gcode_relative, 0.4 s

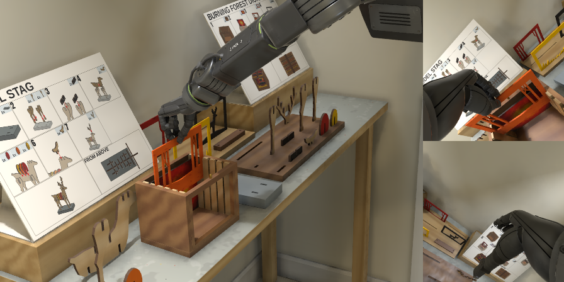R 474 -25 519, 0 0 -100, 100 0 0, 81, tips 13 -10 103, 18 89 104, 3 89 105, -11 90 102, -24 88 86. L 384 474 222, 15 0 -99, -99 1 -15, 0, tips 12 -34 103, 20 -43 105, 5 -43 105, -9 -36 47, -18 -35 43. Base. Camera -469 1533 763, 54 -75 -38, -82 -57 -5

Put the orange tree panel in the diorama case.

T2 G91 G1 X0.7 Y0.3 Z-28.9
